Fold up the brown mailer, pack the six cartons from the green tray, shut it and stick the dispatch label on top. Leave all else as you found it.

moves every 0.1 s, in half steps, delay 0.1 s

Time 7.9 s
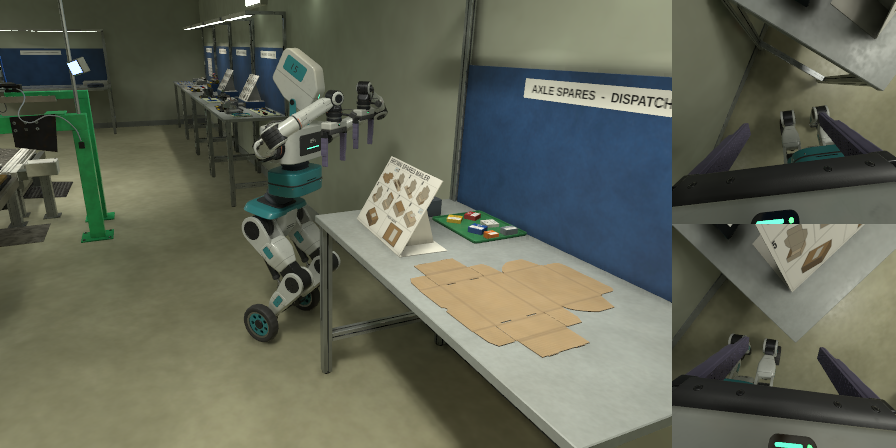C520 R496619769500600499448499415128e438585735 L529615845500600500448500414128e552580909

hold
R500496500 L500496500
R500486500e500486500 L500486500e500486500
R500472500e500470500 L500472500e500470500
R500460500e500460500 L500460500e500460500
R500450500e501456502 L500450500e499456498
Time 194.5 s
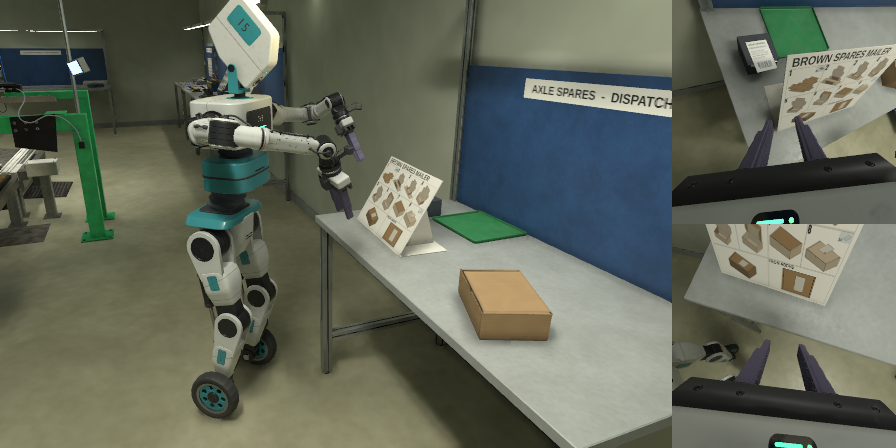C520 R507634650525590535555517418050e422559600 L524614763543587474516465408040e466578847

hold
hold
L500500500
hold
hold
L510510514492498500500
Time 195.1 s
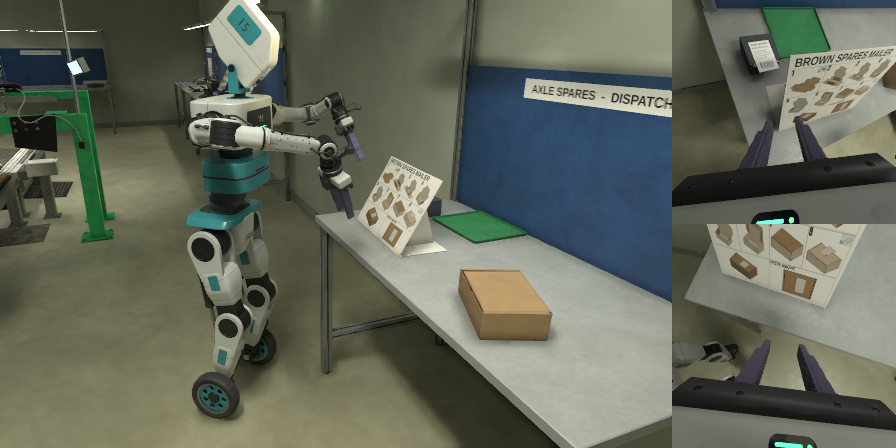C520 R507634650525590536555517418050e422559599 L524614763543587475517465408040e466578847

L524522531484494503500
L536534546476490503500
L549540552471488502500
L559542553470486503500
L565542550468486503500
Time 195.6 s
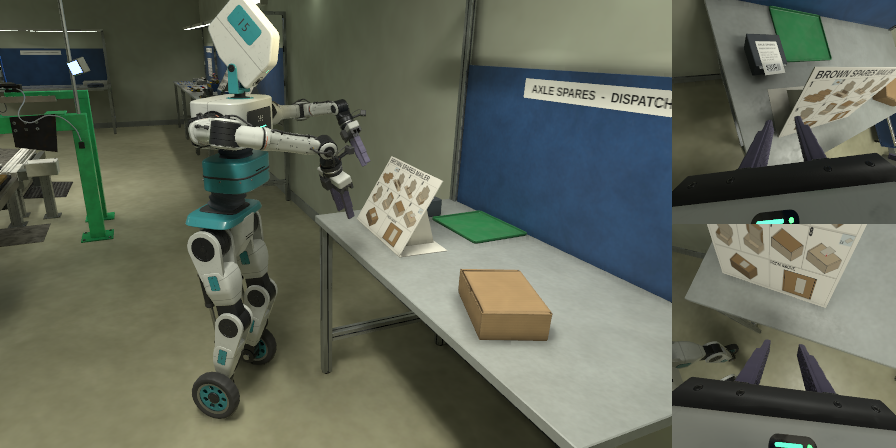C520 R507634650525590536555517418050e422559599 L532620772543582463523451416040e454573854

L572540539468486503500
L577540529468486503500
L580542516468486503500
L578542510470486503500
L564534506475488501500
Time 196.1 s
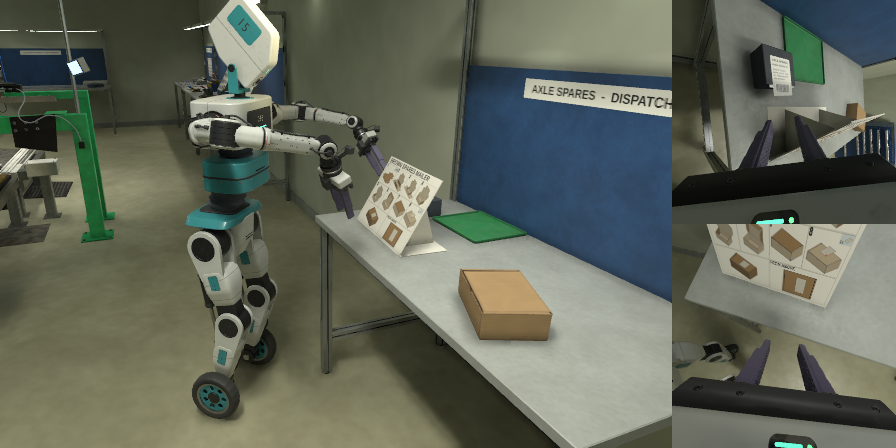C520 R507634650525590536555517418050e422559599 L552632782546570445535429439040e454577854

L549524502484492501500
L527512498492496500500
hold
L500500500500498500500
hold
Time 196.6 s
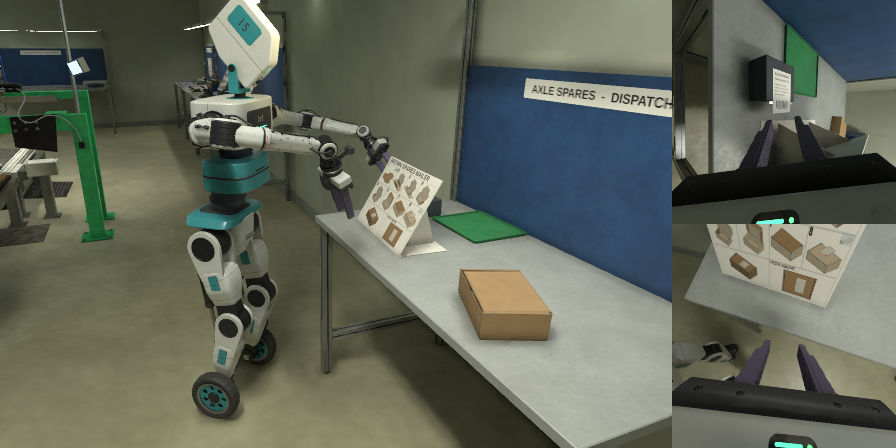C520 R507634650525590536555517418050e422559599 L563637783549562439539422452040e460585849

hold
L502512493492500494500
L505524488483500486500
L509538487478500481500
L514546485473500479500
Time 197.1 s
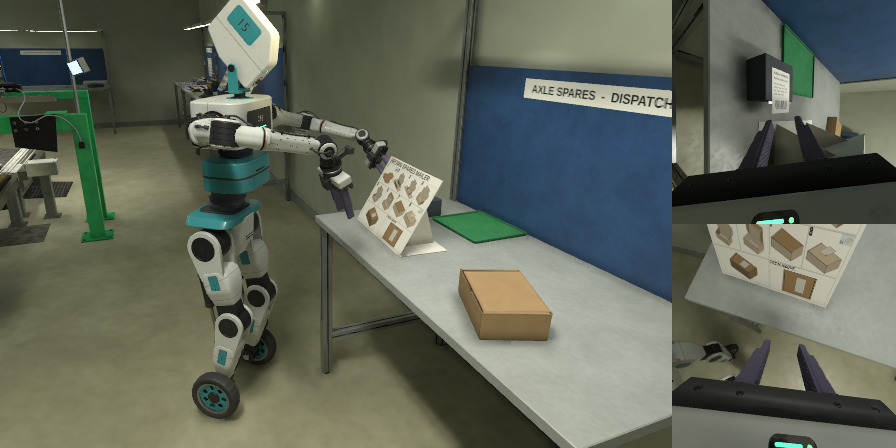C520 R507634650525590536555517418050e422559599 L563640781552556436536417457040e459587849

L516550485470500475500
L517550487472498475500e481620443
L520542482480498481500e492600436
L523534472489498491500e510562443
L527522465
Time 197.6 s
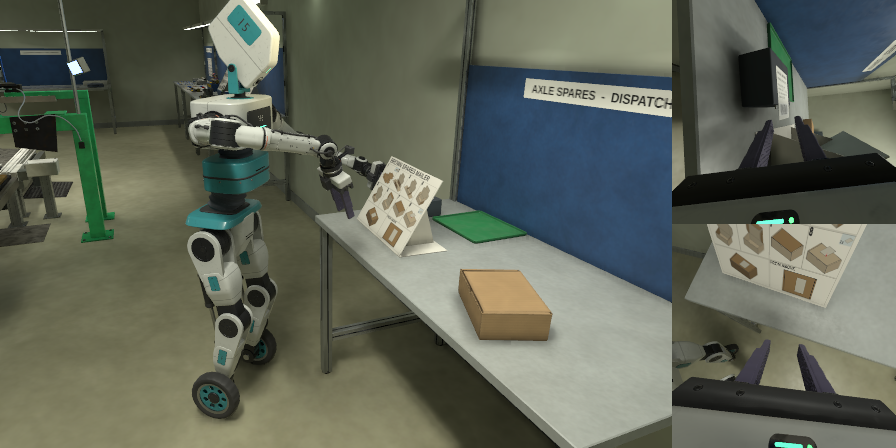C520 R507634650525590536555517418050e422559599 L567652778561529426519404478040e456613838

L529516462499500498500
L523508470
L513504482500500500460
L508502491
L505500494
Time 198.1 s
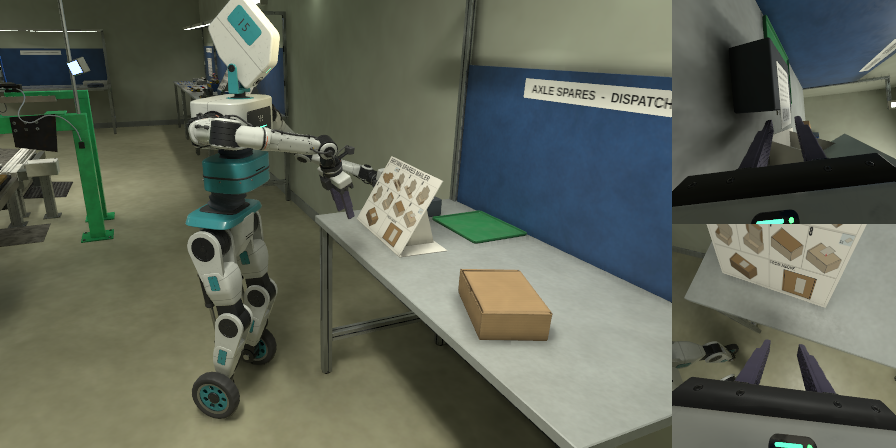C520 R507634650525590536555517418050e422559599 L574656769561524425516403482040e461618828

L503500495
hold
L500500500
L500506500
L498498499
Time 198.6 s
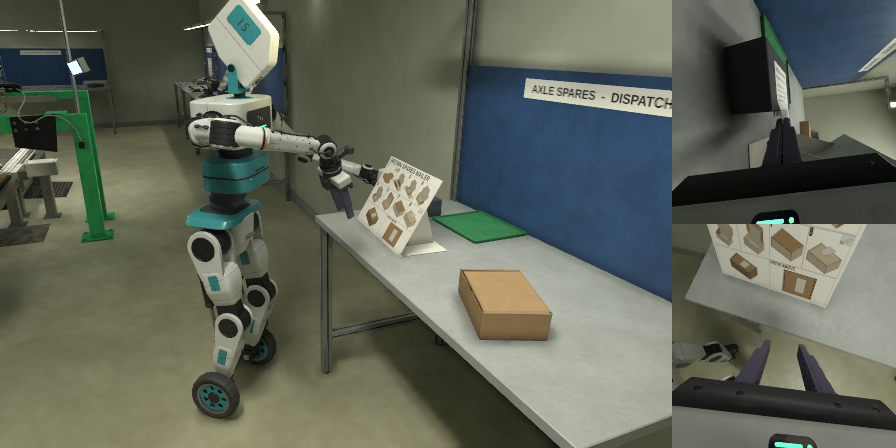C520 R507634650525590536555517418050e422559599 L575655768562523425515403482000e462618827

L496488499
L493474498
L489464499
L487450506
L481442512
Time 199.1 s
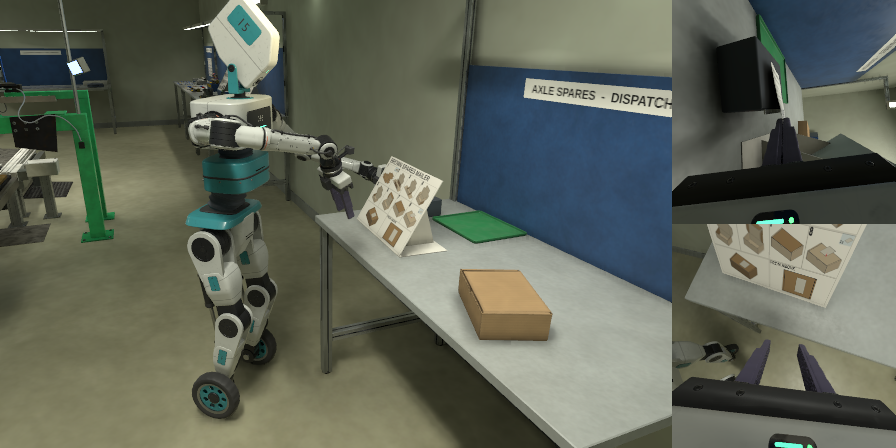C520 R507634650525590536555517418050e422559599 L573650768562524425516403482000e460616831

L472434525
L463430536
L460424541
L463420538e462454547
L465412535498504499500e463462536
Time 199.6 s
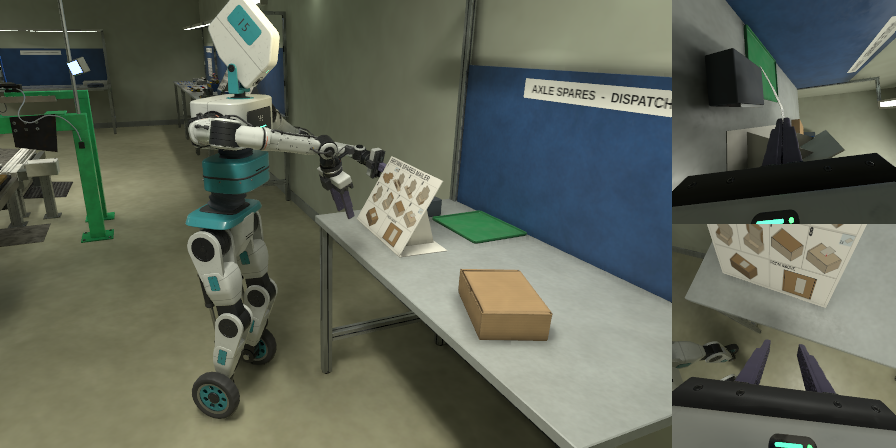C520 R507634650525590536555517418050e422559599 L565632776562524425516403482000e452604846

L463406532495506497500e463462532
L458402521495506497500e462466528
L452404508497506497500e461476522
L447410484497506497500e463480517
L444420464
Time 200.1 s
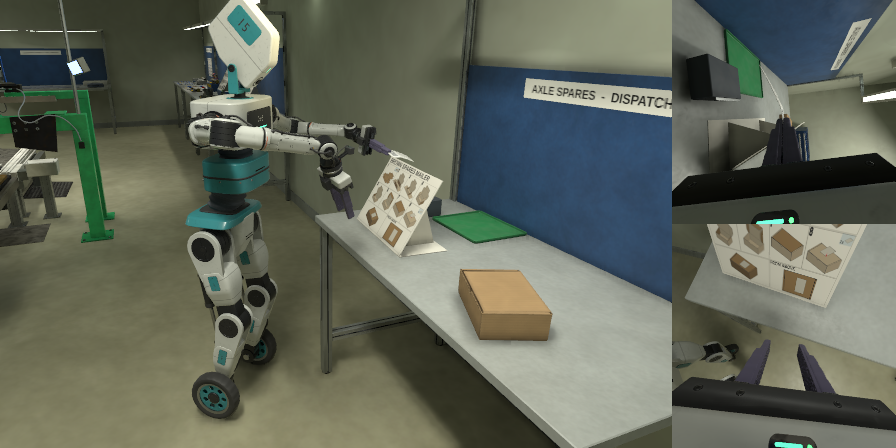C520 R507634650525590536555517418050e422559599 L554606782559522422514402483000e442593855

L442426450495504497500
L443434446495506497500
L453446453
L467460464498504499500
L482478482
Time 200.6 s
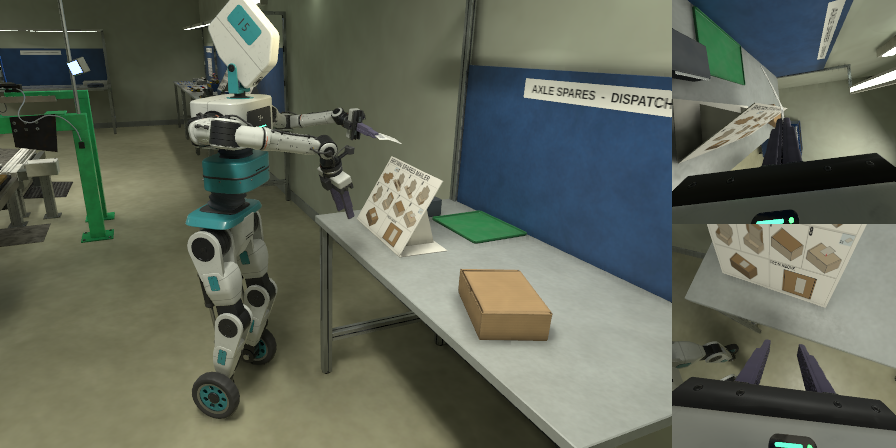C520 R507634650525590536555517418050e422559599 L539587770557519420512402485000e435589858

L494494495
hold
hold
B499500499
B495500491
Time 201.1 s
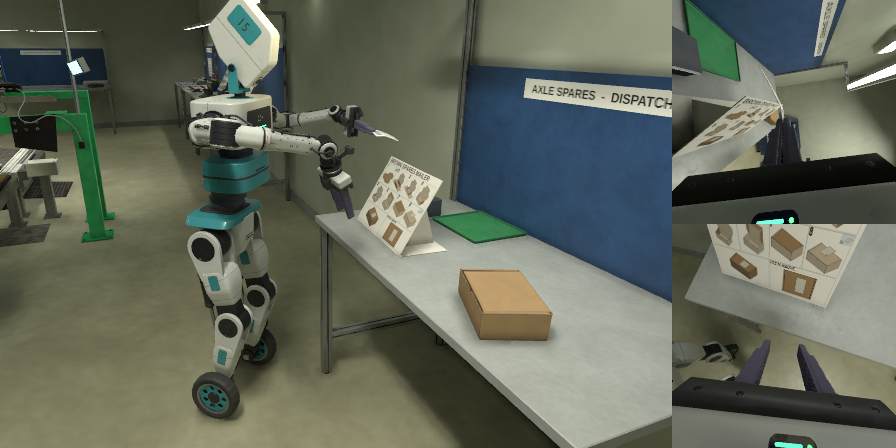C520 R507634650525590536555517418050e422559599 L536584767556518419511402486000e435588858

B487500476
R498498499 L498498499 B478501460
R495498497 L495498497 B470501448
L497498499 B464502439
R497500499 L499500498 B462502434
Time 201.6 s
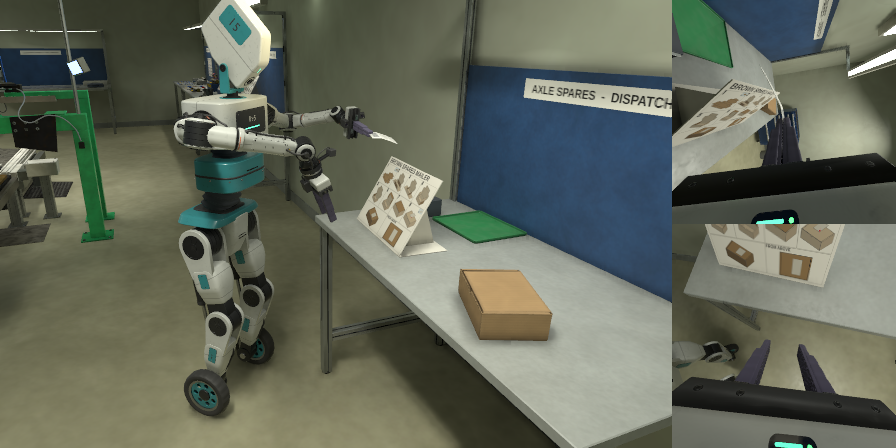C520 R489634641529590533546517413050e399559600 L531585753546518413509402485000e440588855

B463502434
B466502440
B472502449
L502500503 B479501462
B488501478
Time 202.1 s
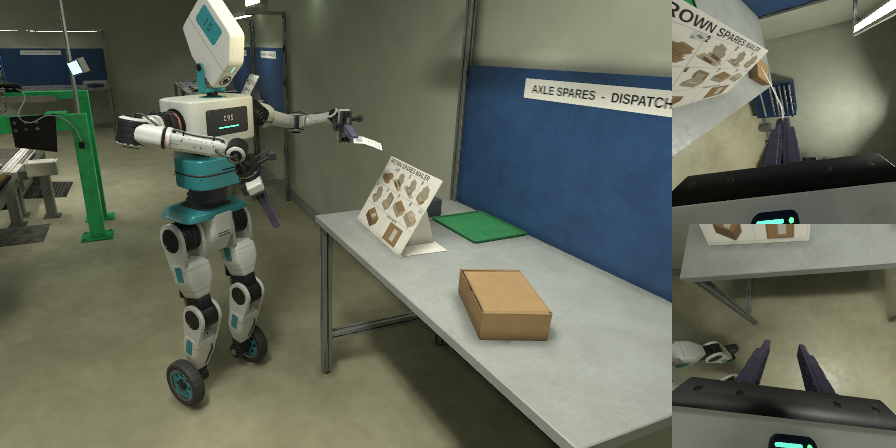C520 R447634628536590525524517404050e350559609 L515584728525517405505402483000e451588848

R504502499 L503502500 B497500492
R506500501 L502504503 B505500493
B512500484
L500500497 B518500472
B524499461
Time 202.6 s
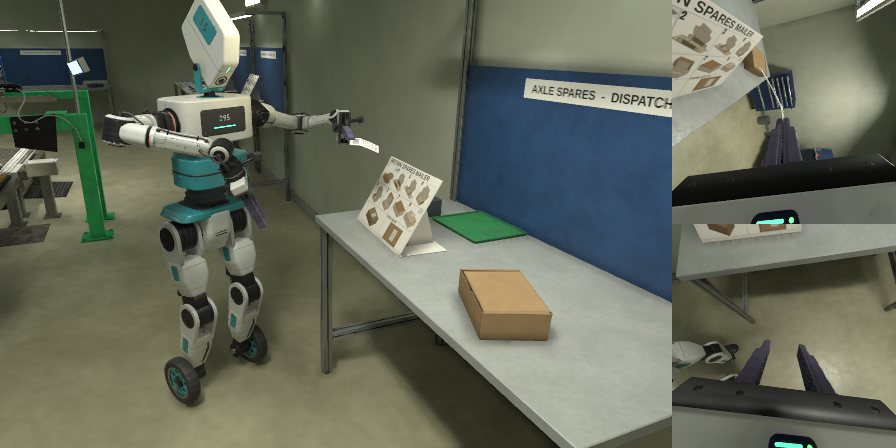C520 R440634624537590523518517403050e341559611 L513585720519517403504402483000e456589843

R499502498 L502500496 B529498452
R499502499 B533498445
L500500497 B537498438
B541497432
R498502499 L500502497 B545497427
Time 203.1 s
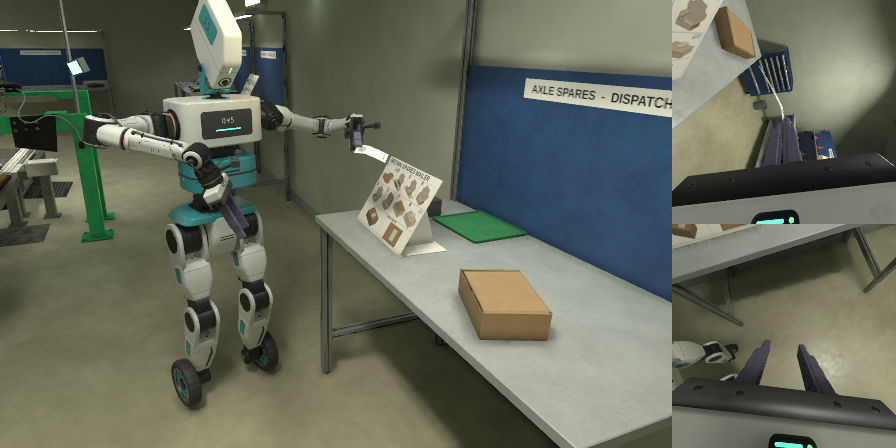C520 R428634600541590515499517401050e328559607 L518584680500517402501402483000e486588812

B547497424
B547497422
B547496422
B547496423
B546497425
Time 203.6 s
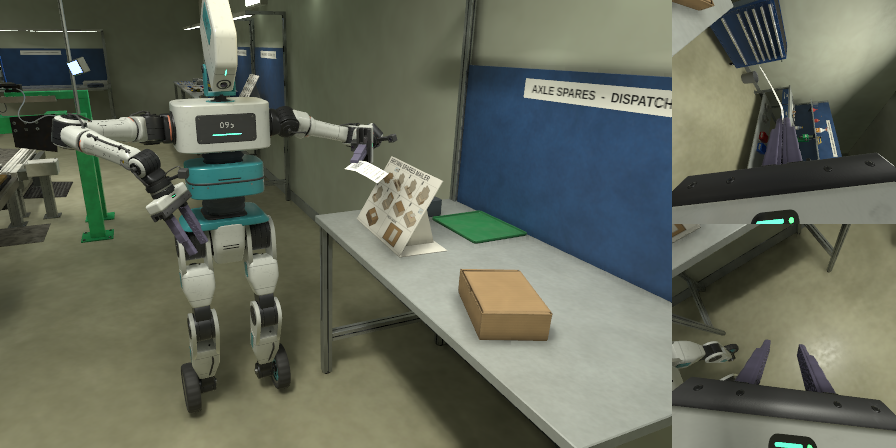C520 R401634569544590503471517406050e307559604 L510585619471517406496402483000e518588755

B544497429
B540498434
B536498441
B532498448
R502498500 B527499456
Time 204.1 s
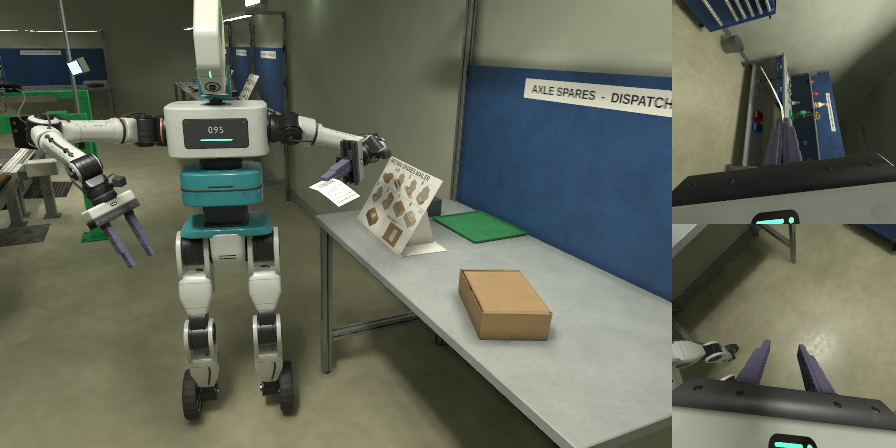C520 R372634550543590492449517416050e289559608 L491585572450518416492402484000e532588698

L502498502 B521500465
B515500475
L502500504 B509500486
R502500500 L502500504
B503500505
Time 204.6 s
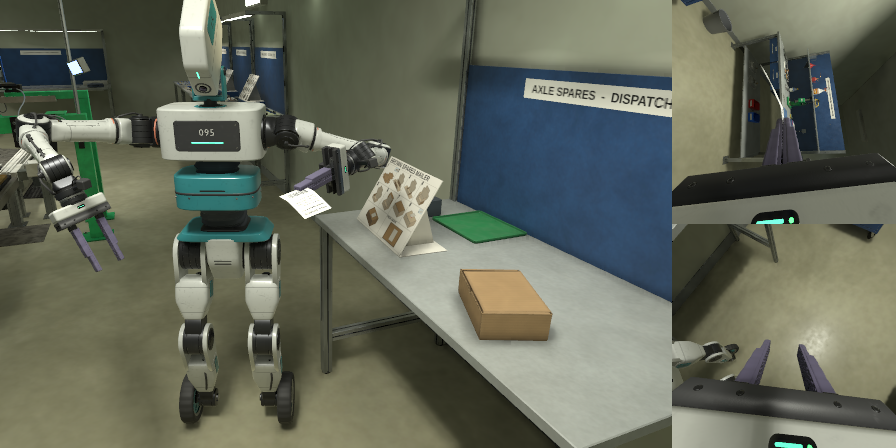C520 R354634542541590486437517424050e281559610 L474585547438518423490402486000e533588671

B507500513
B513500521
B518500529
R502500498 L502502500 B523501536
B527501543
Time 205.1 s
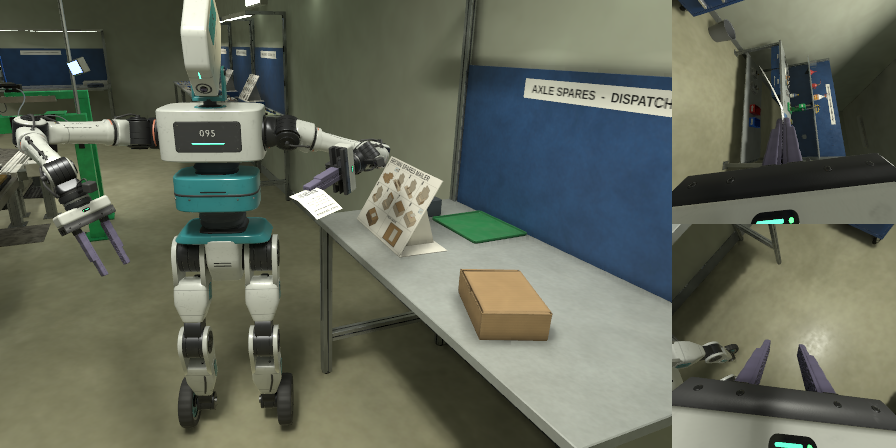C520 R362634535542590488442517420050e286559598 L482584548443518420491402485000e533589674

B531501550
B534502556
B537502561
R502500500 L502500500 B540502566
L502500501 B543503571
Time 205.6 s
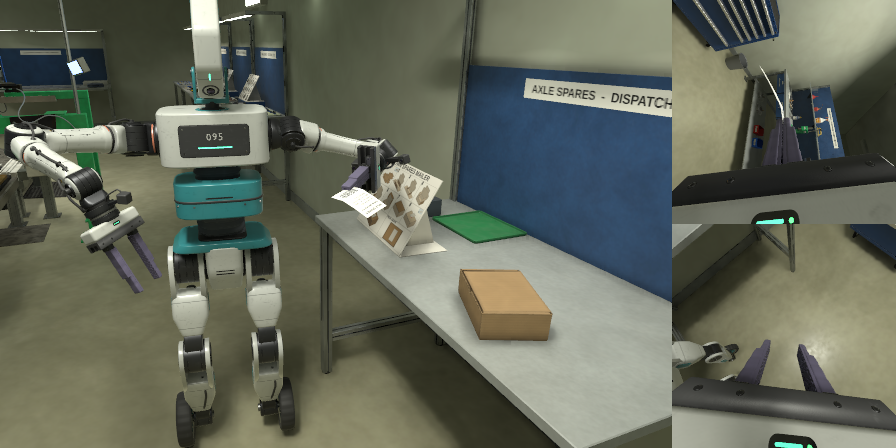C520 R393634513544590497459517410050e305559560 L508585550460518410494402484000e532589684

L503500499500498500500 B545504575
B547504577
R502500501 L500500500500500500500 B548503579
B549503581
L500500500 B549504582
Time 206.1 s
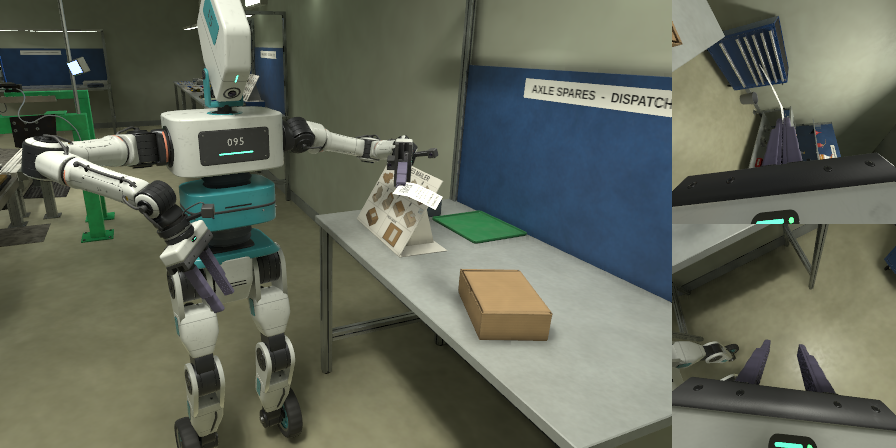C520 R444634494542590510487517402050e346559513 L544585562488518402499402482000e527589697

B549504581
B549504580
B548503578
B546503575
B543503572
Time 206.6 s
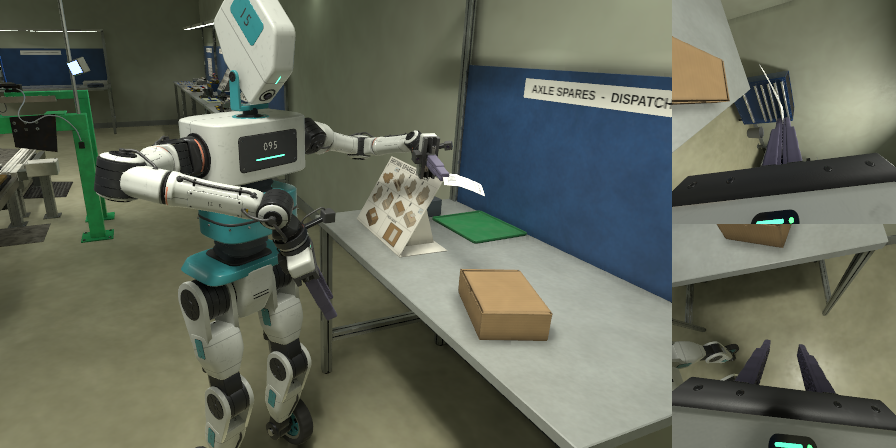C520 R502634490537590523517517403050e403559478 L576585585519518403504402483000e519589709

B541503568
B538502564
B535502558
B531501552
B528501545
